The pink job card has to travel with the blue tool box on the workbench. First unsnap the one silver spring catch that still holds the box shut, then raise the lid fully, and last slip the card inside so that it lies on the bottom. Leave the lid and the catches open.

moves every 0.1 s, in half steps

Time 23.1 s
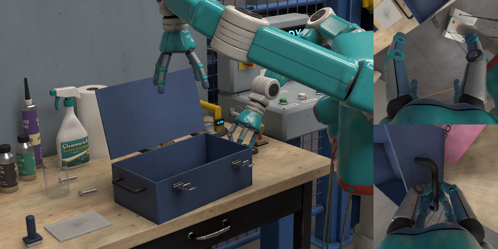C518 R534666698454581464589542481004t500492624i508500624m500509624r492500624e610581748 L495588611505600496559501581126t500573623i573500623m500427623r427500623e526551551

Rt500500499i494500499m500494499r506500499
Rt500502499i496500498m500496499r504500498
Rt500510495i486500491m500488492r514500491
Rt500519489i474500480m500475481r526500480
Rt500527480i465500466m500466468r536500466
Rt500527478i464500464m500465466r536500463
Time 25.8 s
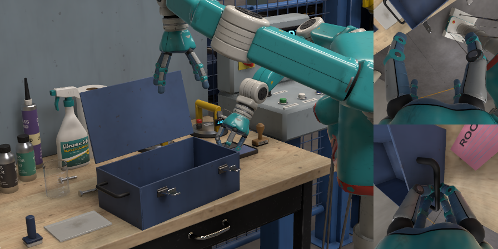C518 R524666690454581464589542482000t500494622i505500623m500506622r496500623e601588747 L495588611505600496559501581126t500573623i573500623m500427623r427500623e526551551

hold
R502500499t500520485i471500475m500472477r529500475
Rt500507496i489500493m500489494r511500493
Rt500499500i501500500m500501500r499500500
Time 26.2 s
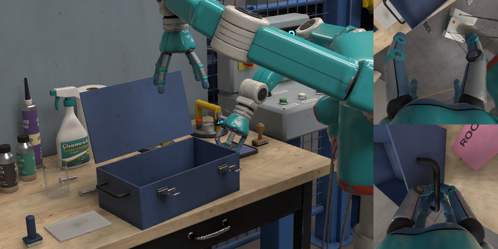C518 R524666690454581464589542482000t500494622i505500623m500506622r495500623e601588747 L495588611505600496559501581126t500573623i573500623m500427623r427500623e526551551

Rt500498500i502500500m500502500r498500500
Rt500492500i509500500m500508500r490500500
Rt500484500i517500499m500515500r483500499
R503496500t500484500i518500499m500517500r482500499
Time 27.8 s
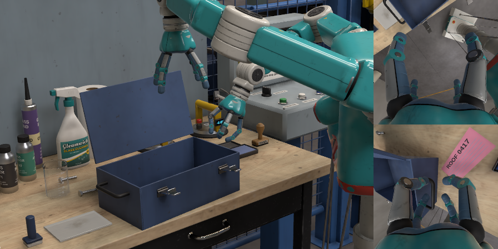C518 R521657708454586478589544488040t500473623i526500623m500527623r473500623e606579747 L495589611505600496559501581126t500573623i573500623m500427623r427500623e526551551

R437516578532498498500
R445530572535496495500
R457546568535496492500
R463556563535494492500
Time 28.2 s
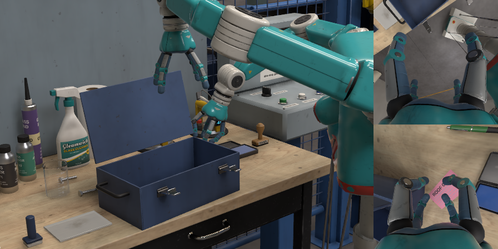C518 R509665725459591499591541503040t500473623i526500623m500527623r473500623e595584745 L495588611504600496559501581126t500573623i573500623m500427623r427500623e526551551

R471558557533492494500
R483538537523494494500
R495516517512498498500
R501502504
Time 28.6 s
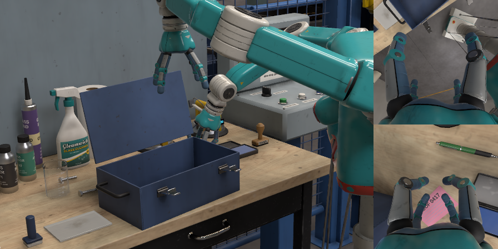C518 R505673732461592510592538512040t500473623i526500623m500527623r473500623e588590743 L495589611505600496559501581126t500573623i573500623m500427623r427500623e526551551

hold
hold
hold
Rr487500501
Rr483500502
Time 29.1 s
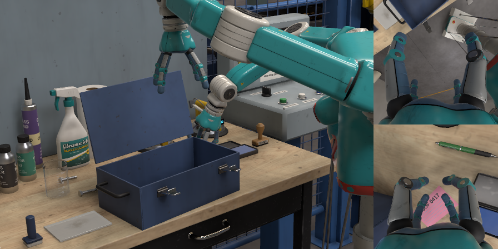C518 R506673732461592510592538512040t500473623i526500623m500527623r467500624e588590743 L495589611505600496559501581126t500573623i573500623m500427623r427500623e526551551

Rr483500502
Rr484500500
R500496500r486500499
Rr487500498
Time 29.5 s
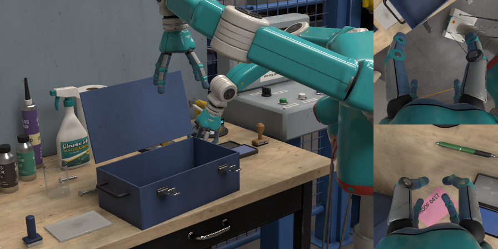C518 R505673732461592510592538512040t500473623i526500623m500527623r448500625e588590743 L495589611505600496559501581126t500573623i573500623m500427623r427500623e526551551

hold
hold
hold
R493520511504498499500
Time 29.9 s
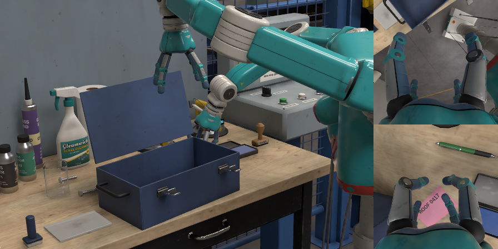C518 R505674732461591511592538512040t500473623i526500623m500527623r442500623e588590743 L495588611505600496559501581126t500573623i573500623m500427623r427500623e526551551

R486542521507496499500
R491544515504496499500
R501532504502498499500
R512514493500500497500
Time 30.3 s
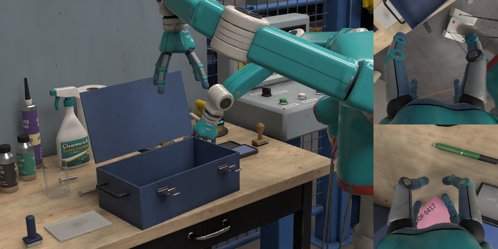C518 R503681735461591512592537515040t500473623i526500623m500527623r443500623e585596741 L495588611504600496559501581126t500573623i573500623m500427623r427500623e526551551

R523510484
R533510471501496494500r497500500
R541510455501494492500r492500500
R543510448502492493500r490500499
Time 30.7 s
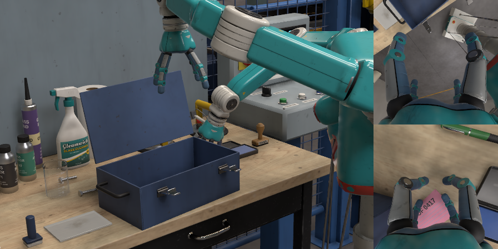C518 R509682727464593510592534516040t500473623i526500623m500527623r449500623e587595742 L495588611505600496559501581126t500573623i573500623m500427623r427500623e526551551

R543510445502492496500r487500498e508496504
R546510448502492496500r484500497
R548508451503490497500r483500497
R551508452503490500500r484500497
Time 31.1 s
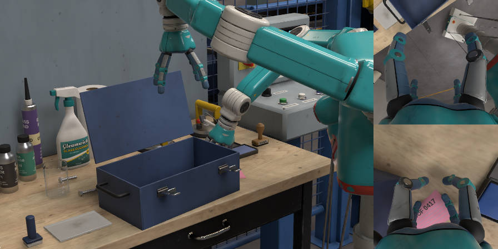C518 R518682717463593508591534522040t500473623i526500623m500526623r442500622e590594743 L495589611505600496559501581126t500573623i573500623m500427623r427500623e526551551

R552508453503490500500r488500498
R553508457503492500500r494500500
R553508460504494502500r500500502
R553508460504494499500r506500504
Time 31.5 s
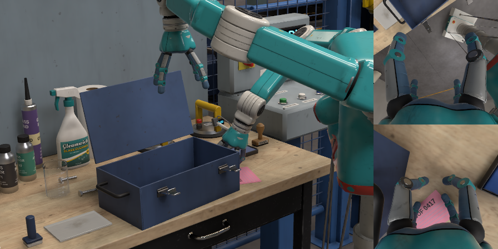C518 R527682708461592506589536527040t500473623i526500623m500526623r442500622e594594745 L495588611505600496559501581126t500573623i573500623m500427623r427500623e526551551

R552508463503494495500r506500504
R553510470502496493500r506500503
R552512479502496493500r498500502
R550512483504496492500r487500499e504500502
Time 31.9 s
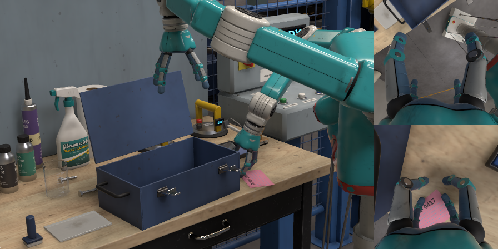C518 R536682701464593504590534529040t500473623i526500623m500526623r456500625e597594745 L495588611505600496559501581126t500573623i573500623m500427623r427500623e526551551

R549508484504498492500r483500498
R536486494501498494500
R521466504497498500500r483500498
R505468503r488500497
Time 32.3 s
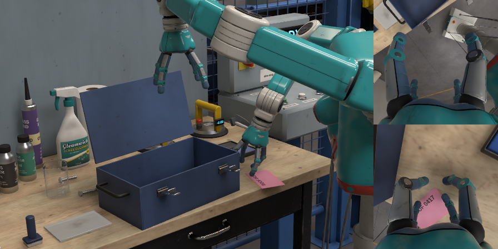C518 R542678701466594502590532529040t500473623i526500623m500527623r440500623e600590746 L495588611505600496559501581126t500573623i573500623m500427623r427500623e526551551

R502484499r498500499
Rr503500500
Rr505500501
R506494501498498501500t500497500i504500500m500503500r507500501
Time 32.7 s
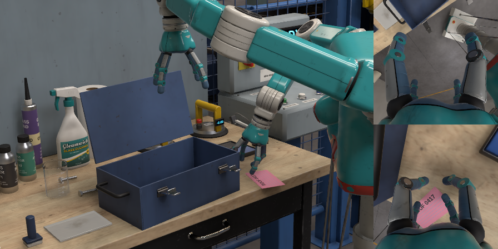C518 R542677701466594502590532530040t500473623i527500623m500527623r440500623e601589747 L495588611505600496559501581126t500573623i573500623m500427623r427500623e526551551

R518482501488490504500r513500501
R533472499478482508500i503500500r513500500
R542468497475478510500r512500500
R545470495474476513500r512500500
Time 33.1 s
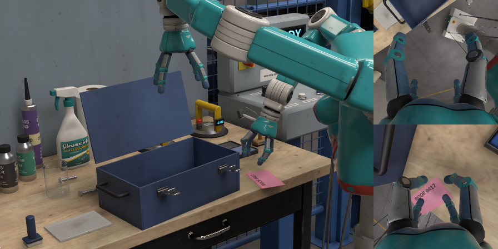C518 R549672700461590482583543535046t500470623i530500623m500529623r454500623e611581748 L495588611505600496559501581126t500573623i573500623m500427623r427500623e526551551

R547472491473476514500r512500500
R548476487474478516500r512500500
R550482483477480519500t500501500i498500500m500499500r502500500
R552486479478482520500t500505499i493500498m500493498r504500499
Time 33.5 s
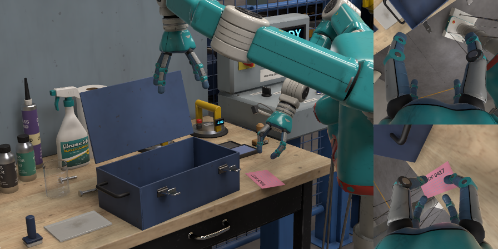C518 R559667696454579460570560538045t500471623i529500623m500529623r464500623e622571747 L495588611505600496559501581126t500573623i573500623m500427623r427500623e526551551

R539492482483488514500t500499500i501500500m500501500r505500500
R523498487491494508500t500499500i502500500e518506501
R514498492497498505500m500504501e521512501
R517496492497498505500e522512498
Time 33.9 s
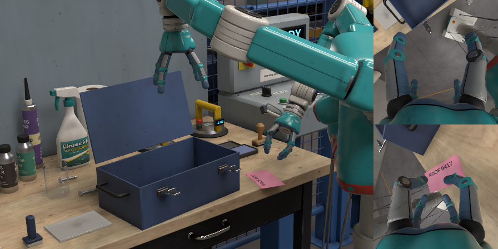C518 R564667693452574453565567537046t500471623i529500623m500530623r469500623e626571747 L495588611505600496559501581126t500573623i573500623m500427623r427500623e526551551

R517496492497496505500e520506499
R514496492497496505500e517508499
R511496494497498505500
R513496494495498504500
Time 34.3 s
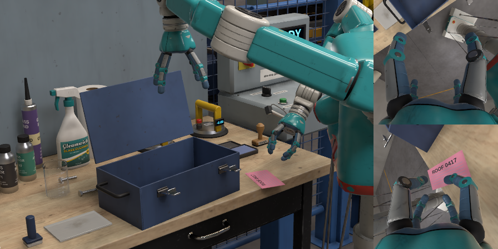C518 R566666692450570449561570536046t500471623i530500623m500530623r470500623e631573746 L495588611505600496559501581126t500573623i573500623m500427623r427500623e526551551

R513496494495498504500
R513496494497498505500
R513496494497498505500
R524498486495498509500
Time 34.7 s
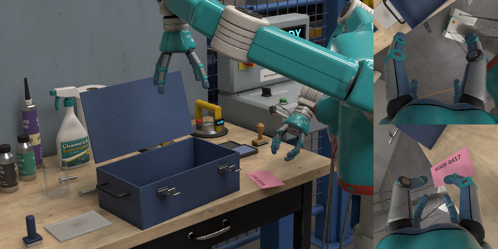C518 R569666690448566446558574535046t500471623i530500623m500530623r470500623e634574746 L495588611505600496559501581126t500573623i573500623m500427623r427500623e526551551

R537500473495498517500
R546500468495500519500e572538488
R549504468498502522500
R549518466506506526500
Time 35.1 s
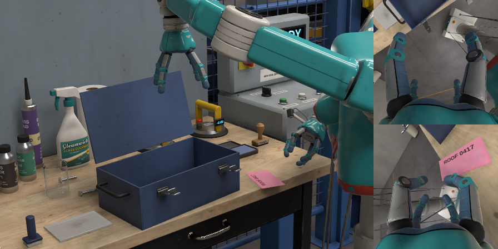C518 R578667683438556446545583533046t500471623i530500623m500530623r470500623e650583743 L495588611505600496559501581126t500573623i573500623m500427623r427500623e526551551

R545530464513510528500
R536532468518514526500
R525530477523516522500
R513530482527518517500
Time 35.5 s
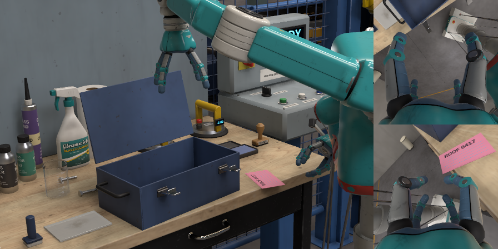C518 R585674678422550462533585542046t500471623i530500623m500530623r470500623e677602724 L495588611505600496559501581126t500573623i573500623m500427623r427500623e526551551

R504528486527518514500
R498526491528518513500e560564370
R492524493530518512500
R485526494533520512500
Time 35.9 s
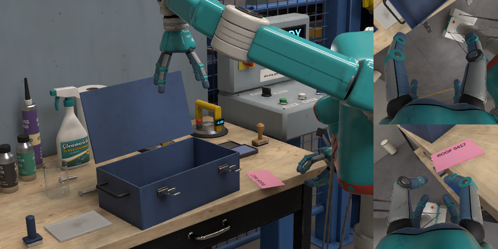C518 R583680676413547484532577555046t500471623i530500623m500530623r470500623e691617697 L495588611505600496559501581126t500573623i573500623m500427623r427500623e526551551

R482522494530520509500
R477518493529520507500e496550357
R475516494526516507500e484542374
R483510495515510503500e486524424
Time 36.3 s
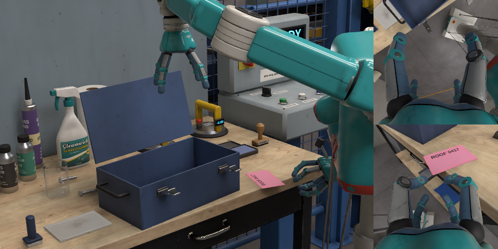C518 R578685676410543506536567564046t500471623i530500623m500530623r470500623e691628667 L495588611505600496559501581126t500573623i573500623m500427623r427500623e526551551

R493502498508504501500
hold
hold
hold
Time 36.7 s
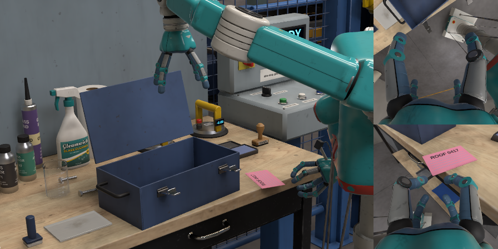C518 R577685676410543507537566566046t500471623i530500623m500530623r470500623e689629663 L495588611504600496559501581126t500573623i573500623m500427623r427500623e526551551

R476494502503504503500t500502500i498500500m500498500r502500500
R451492503506508508500t500504500i496500500m500495500r505500500
R454494503505506506500e464538455
R470496504503502503500i496500499m500496499r504500499e473526473
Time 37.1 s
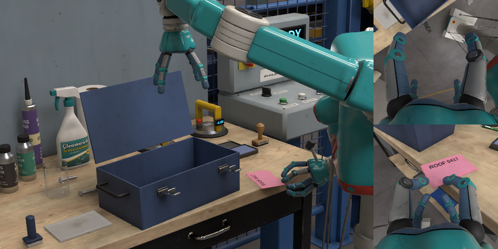C518 R569684677409539512537565566039t500474623i527500623m500526623r474500623e684635656 L495589611505600496559501581126t500573623i573500623m500427623r427500623e526551551

R475498504t500510496i485500494m500485494r516500494e480520488
R478498502500500503500t500502499i497500499m500496499r504500499e481518492
R487498500t500507497i490500497m500489496r511500496
Rt500495502i506500503m500507503r493500503
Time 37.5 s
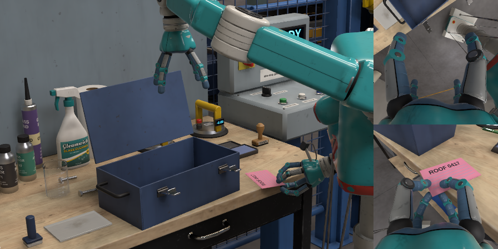C518 R565684677408538512536566566023t500480620i518500620m500517620r483500620e680639654 L495588611505600496559501581126t500573623i573500623m500427623r427500623e526551551

Ri506500503
R501496502
Rt500502501i499500501m500498501r502500501
Ri496500501m500496501
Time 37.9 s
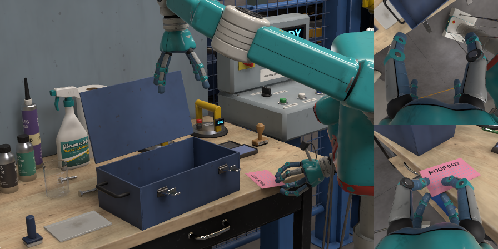C518 R565684677408538512536566566033t500477623i523500623m500523623r477500623e680639654 L495588611505600496559501581126t500573623i573500623m500427623r427500623e526551551

Rt500504500
Rt500504500i495500500m500495500r505500500
Rt500504500i494500499m500494499r505500500
Rt500504500i494500499m500494499r505500500
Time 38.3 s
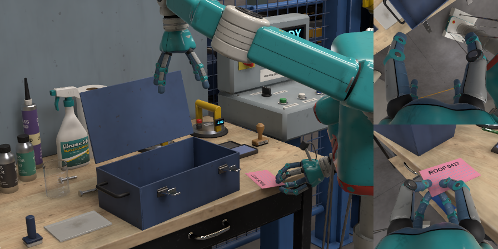C518 R565684677408538512536566566022t500482623i517500623m500517623r483500623e680639654 L495588611505600496559501581126t500573623i573500623m500427623r427500623e526551551

Rt500504500i495500500m500495500r505500500
Rt500504500i496500500m500496500r505500500
Rt500504500i495500500m500496500r505500500
Rt500504500i495500500m500495500r505500500
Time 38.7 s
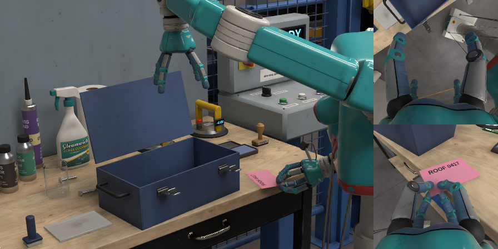C518 R565684677408538512536566566012t500486623i512500623m500512623r488500623e680639654 L495588611505600496559501581126t500573623i573500623m500427623r427500623e526551551

Rt500504500i495500500m500495500r505500500
Rt500504500i495500500m500495500r506500500
Rt500504500i500500499m500500499r502500499
Rt500505500i500500499m500500499r501500499
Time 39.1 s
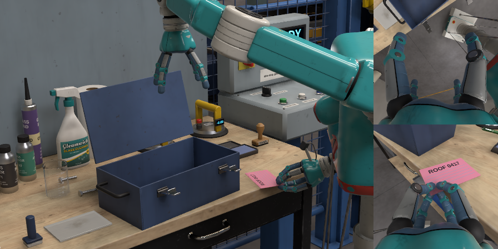C518 R565684677408538512536566566006t500490623i511500624m500510624r491500624e680639654 L495588611505600496559501581126t500573623i573500623m500427623r427500623e526551551

Rt500502499i493500497m500493497r507500497
Rt500505496i487500494m500486494r514500493
Rt500509493i482500490m500481489r520500488
Ri481500489m500481489
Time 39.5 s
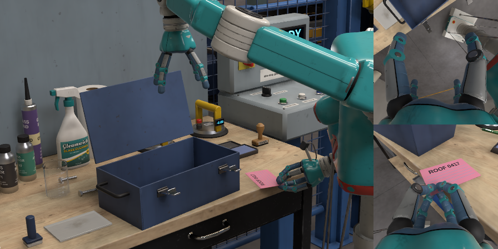C518 R565684677408537512536566567002t500493621i509500624m500509624r492500624e680639654 L495588611504600496559501581126t500573623i573500623m500427623r427500623e526551551

hold
Rt500507496
Rm500483489r519501488
Rr519501488
Ri481501488r519501488
R502496499
R506486498
R510472497500498500500
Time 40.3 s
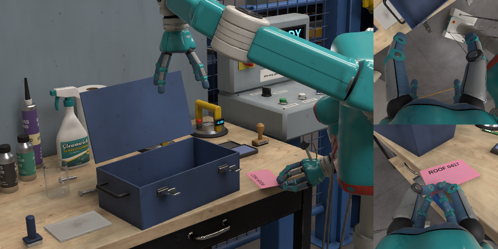C518 R565683677408537512535566567002t500493621i509500624m500508623r492500624e681638654 L495588611505600496559501581126t500573623i573500623m500427623r427500623e526551551

R511456494500494503500
R508446488499492506500t500506497i481501488m500483490r519501488
R504442486498490507500i482501488r519501488
R504444486498488507500i482501488r518501488
